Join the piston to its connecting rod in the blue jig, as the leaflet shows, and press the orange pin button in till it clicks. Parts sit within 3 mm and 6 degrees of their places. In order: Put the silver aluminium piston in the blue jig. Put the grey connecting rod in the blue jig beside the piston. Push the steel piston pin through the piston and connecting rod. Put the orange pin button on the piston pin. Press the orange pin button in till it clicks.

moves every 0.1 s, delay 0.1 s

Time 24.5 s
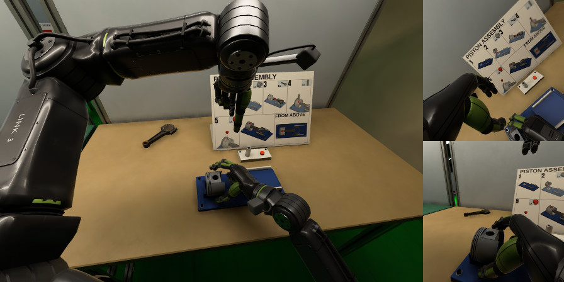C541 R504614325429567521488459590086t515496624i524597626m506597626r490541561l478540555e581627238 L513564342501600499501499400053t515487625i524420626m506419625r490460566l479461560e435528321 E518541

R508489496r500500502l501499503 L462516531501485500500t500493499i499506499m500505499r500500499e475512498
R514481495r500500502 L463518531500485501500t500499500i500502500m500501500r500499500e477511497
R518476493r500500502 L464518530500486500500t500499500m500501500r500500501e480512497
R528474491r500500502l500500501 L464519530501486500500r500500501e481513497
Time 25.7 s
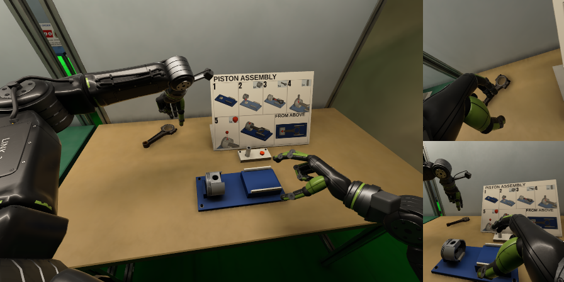C541 R553591314427563528506465594086t515496625i524597626m506597626r490540566l479539559e615608216 L465592383500600499561499421046t515484624i524423626m506423625r490460566l479461559e415545319 E518541

R565494486501516497500e512481454 L465525529501486500500
R561493483502517495500 L467525528501487500500
R555492481503517494500 L468524527501488500500
R543492482503514494500 L474520522501490500500
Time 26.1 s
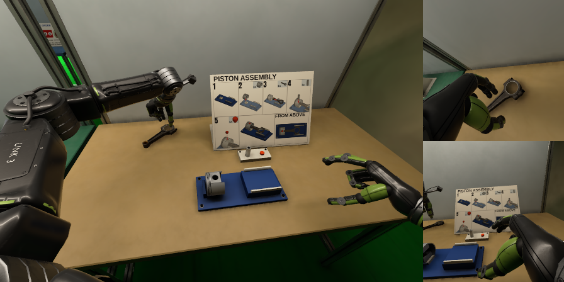C541 R581588309439565545526463589086t515496625i524597626m506597626r490540566l479539559e618600197 L449603395500600500576499435046t515484624i524423626m506423625r490460566l479461559e418551321 E518541

R531493486502509495500 L481515516501492500500
R518496491502505497500 L490508509
R508499496 L497502503500499500500
R502500499500501500500
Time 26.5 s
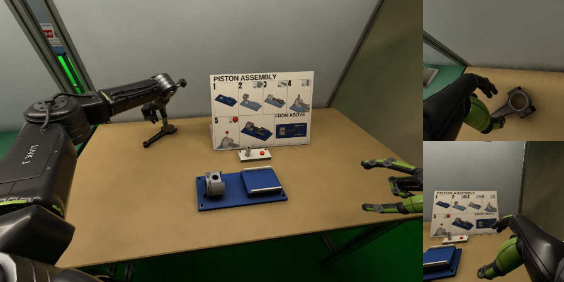C541 R592586304448567554534458584086t515496625i524597626m506597626r490540566l479539559e616600191 L442609401500600500581500442046t515484624i524423626m506423625r490460566l479461559e420553322 E518541

R500499499
hold
L499499499
hold
hold
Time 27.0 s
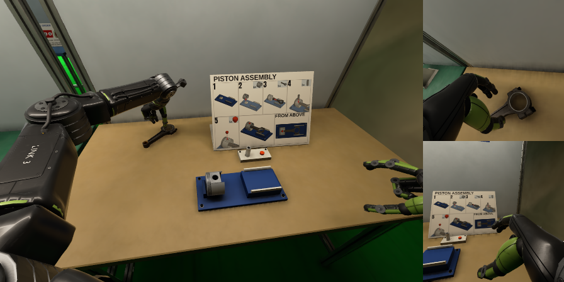C541 R593586304449567554534458584086t515496625i524597626m506597626r490540566l479539559e616600191 L442609401500600500582500442046t515484624i524423626m506423625r490460566l479461559e420553322 E518541

L499498498
hold
hold
hold
L499510498t500495500i500505500m500505500
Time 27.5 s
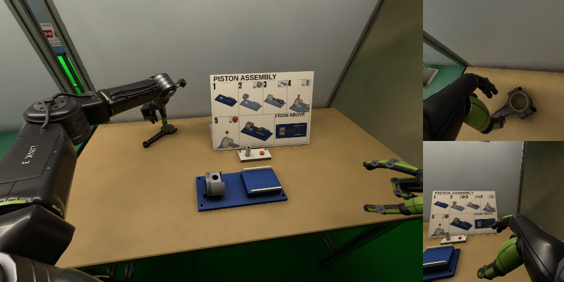C541 R593586304449567554534458584086t515496625i524597626m506597626r490540566l479539559e616600191 L442609401500600500582500442046t515484624i524423626m506423625r490460566l479461559e420553322 E518541

L499521497500499501500
L499526498t500499500i500501500m500501500
L500525499t500494499i500503499m500502499r500500499
L499520499t499500500i500501500m501500500
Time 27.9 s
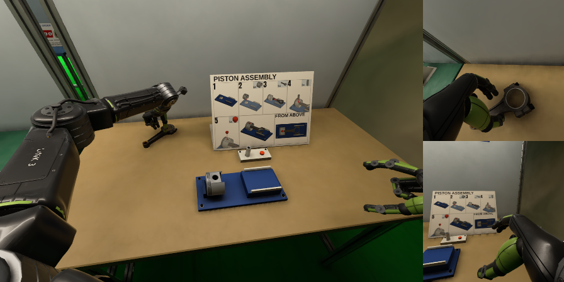C541 R593586304449567554534459584086t515496625i524597626m506597626r490540566l479539559e616600191 L442619400499600499582500443038t515480624i524427625m506426625r490460566l479461559e420558322 E518541

L499513499t500495499i500504499m500503499
Lt501491498i499506499m500505499r500500497l500500498
L500500499t500501500i500499500m500501500r500500501l500500501
Li500497501m500499501r500500501l500500501
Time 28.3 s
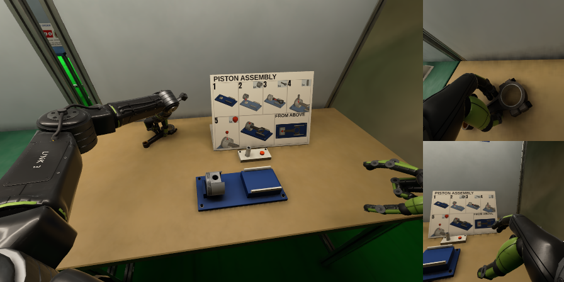C541 R593586304449567554534458584086t515496625i524597626m506597626r490540566l479539559e616600191 L442623400499600500582500443028t516474623i523432625m506430624r490460564l479461558e421560322 E518541

L500499499
Lt500497500i500504500m500504500
Lt500496500m500504500
Lt500496500i500505500m500504500
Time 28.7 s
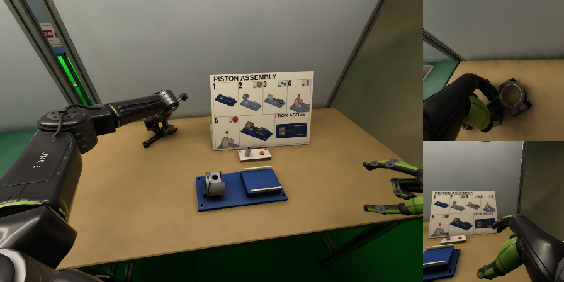C541 R593586304449567554534459584086t515496625i524597626m506597626r490540566l479539559e616600191 L442623400499600500582500443029t515475624i524431625m506432625r490460566l478461560e421560322 E518541

Lt500497500i500505500m500504500
Lt500497500i500505500m500504500
Lt500497500i500505500m500504500
Lt500497500i500500499m500504500
Li500503499m500501499
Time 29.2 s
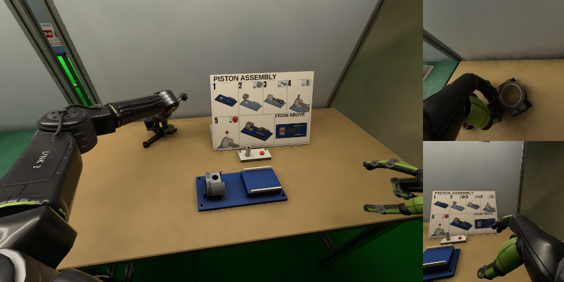C541 R593586304449567554534458584086t515496625i524597626m506597626r490540566l479539559e616600191 L442623400499600500582500443022t515472624i524436625m506436625r490460566l478461559e421560322 E518541

Lt501489497i499507498m500504498r500500498l500500498
Lt502481494i498511497m500508496r500500497l501500497
L500498499t502478493i498512497m500510496r500500497
L500491499i498513496m499510496r500500497l501499497
L500483498r500500497
L504473495501501500500r500500497l500500498
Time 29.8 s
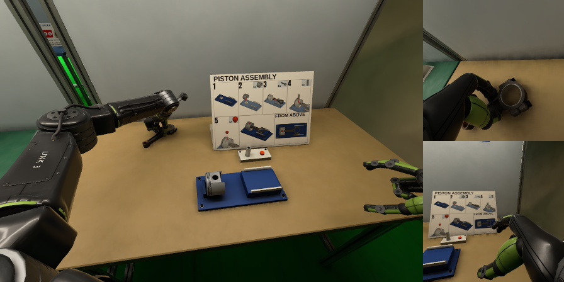C541 R593586304449567554534459584086t515496625i524597626m506597626r490540566l479539559e616600191 L442621400499600499582500443019t515471624i523437625m506437625r490460562l479460556e420559322 E518541

L511466490501503500500r500500497l500500498
L525464480500507500500e494483497
L537465471500510500500r500499497l500499498e495482497
L544467466500511500500e500484499
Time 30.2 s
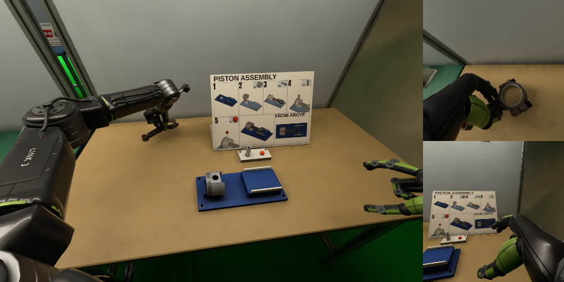C541 R593586304449567554534458584086t515496625i524597626m506597626r490540566l479539559e616600190 L450609394499600500578501437019t515471624i523437625m506437624r490460559l479460553e417552321 E518541

L546470464500511500500e503487500
L547474463499512500500r500499499l500499499e509489503
L548478463499512500500e512490504
L550484462500513500500e518491506
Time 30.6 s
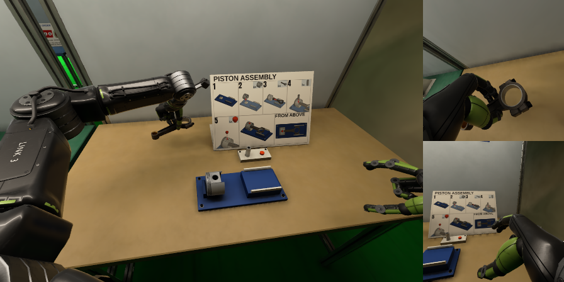C541 R593586304449567554534458584086t515496625i524597626m506597626r490540566l479539559e616600191 L469597380499600500566501425019t515471624i523437625m506438624r490459557l478459552e420547322 E518541

L550489461500513500500i499512496m500509497r499499499l500500499e522493507
L550495461499513500500e526496508
L550498461499513499500e528494507
L550496461500513499500e532484505
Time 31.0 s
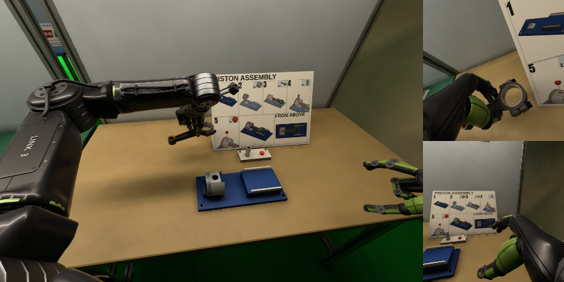C541 R593586304449567554534459584086t515496625i524597626m506597626r490540566l479539559e616600191 L492594364499600500550501414019t515471624i524437625m506437625r490458556l478458551e430545325 E518541

L550492461500513500500e537479503
L550491461500513500500e541477501
R499499499 L549494461499512500500e541484500
L548494462499512500500e543492499
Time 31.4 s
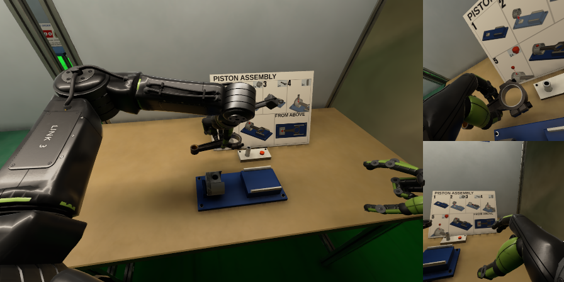C541 R593586304449567554534458584086t515496625i524597626m506597626r490540566l479539559e616600191 L514592347499600501533501405019t515471624i524437625m506437625r490458556l478458551e447536326 E518541

L547499464500512500500e543496497
L537518471500510499500
L525535480500507499500
L514538488499504499500
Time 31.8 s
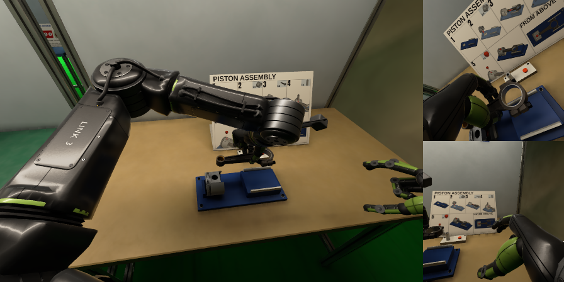C541 R592586304448567554534459584086t515496625i524597626m506597626r490540566l479539559e616600191 L532597334499600501517501402019t515471624i524437625m506437625r490458556l478458551e463539325 E518541

L507529493500502499500
L502515496
L500503498500501500500
hold
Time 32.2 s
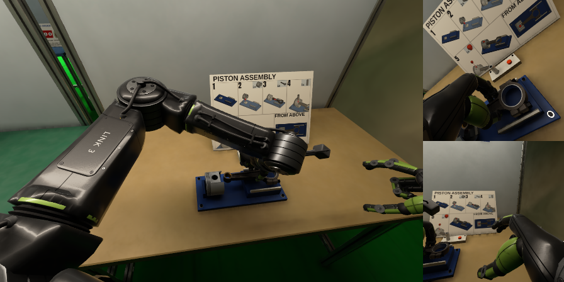C541 R592586304449567554534459584086t515496625i524597626m506597626r490540566l479539559e616600191 L536608331500600501514501401019t515471624i524437625m506437625r490458556l478458551e466544325 E518541

hold
hold
hold
L498497500
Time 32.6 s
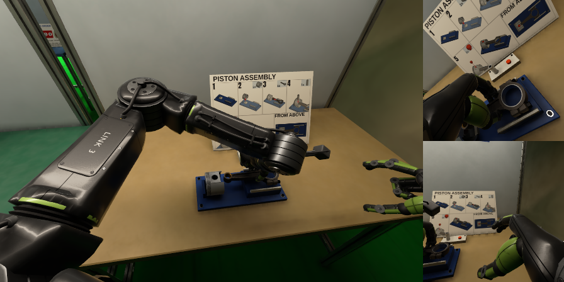C541 R592586304449567554534459584086t515496625i524597626m506597626r490540566l479539559e616600191 L536608331499600500514500401019t515471624i524437625m506437625r490458556l478458551e466544326 E518541

hold
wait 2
L498499499
L497501499500499499500
L496503499501499499500
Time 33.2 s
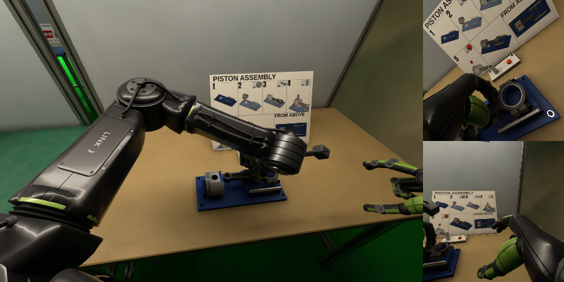C541 R592586304449567554534459584086t515496625i524597626m506597626r490540566l479539559e616600191 L535608331500600500514500401019t515471624i524437625m506437625r490458556l478458551e465545326 E518541

L496503499
L497502498501499500500
L496502498e500499500
L495502498e499498500
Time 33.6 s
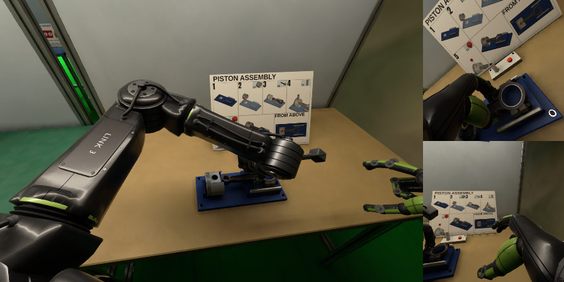C541 R592586304449567554534459584086t515496625i524597626m506597626r490540566l479539559e616600191 L534611330500600501515501401019t515471624i524437625m506437625r490458556l478458551e465546326 E518541

L494501499
L495500499
L496499499
L497498499
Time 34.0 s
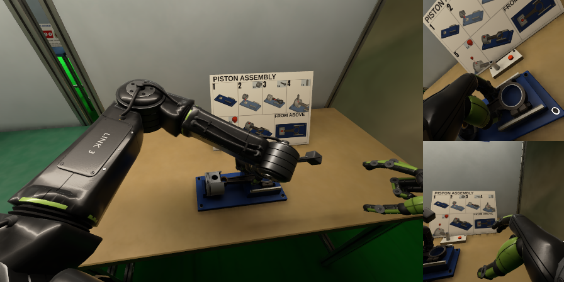C541 R592586304449567554534459584086t515496625i524597626m506597626r490540566l479539559e616600191 L532612330500600501515501401019t515471624i524437625m506437625r490458556l478458551e464546326 E518541

L497498499
L497499499500500499500
Lt503478492m500509496r500499500
L498499500500500499500
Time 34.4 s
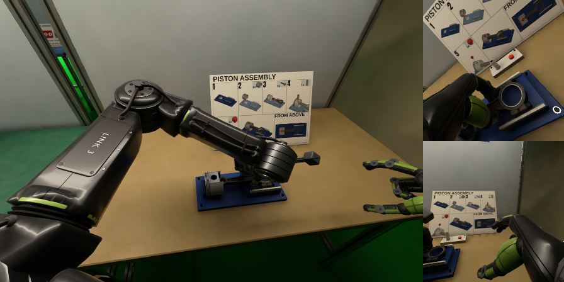C541 R592586304449567554534459584086t515496625i524597626m506597626r490540566l479539559e616600191 L532612330501600501515501401019t515471624i524437625m506437625r490458556l478458551e463546326 E518541

hold
L498498499
L497498499
L496498499
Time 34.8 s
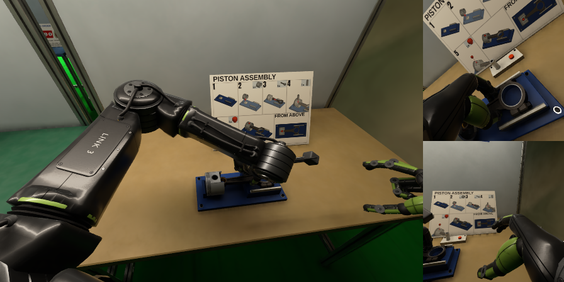C541 R592586304449567554534459584086t515496625i524597626m506597626r490540566l479539559e616600191 L531612330501600501515501401019t515471624i524437625m507437625r490457556l478458551e463546326 E518541

L495498499
L494498499
L494497498
L493497498
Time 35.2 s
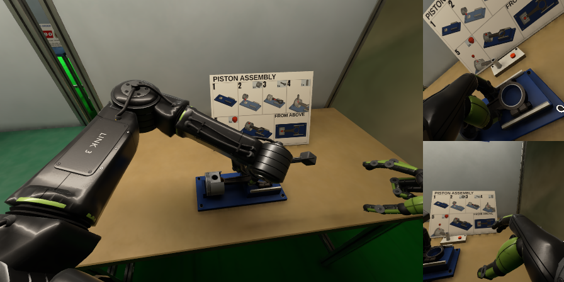C541 R592586304449567554534459584086t515496625i524597626m506597626r490540566l479539559e616600191 L530612330501600501515501401019t515471624i524437625m507437625r490457556l478458551e461546327 E518541

L493497498
L493498499
L494498499
L494498498
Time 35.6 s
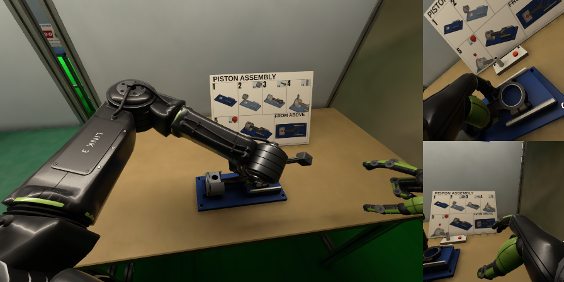C541 R592586304449567554534458584086t515496625i524597626m506597626r490540566l479539559e616600191 L527612330501600501515501401019t515471624i524437625m507437625r490457556l478458551e459546327 E518541

L494498498
L494497499
hold
hold
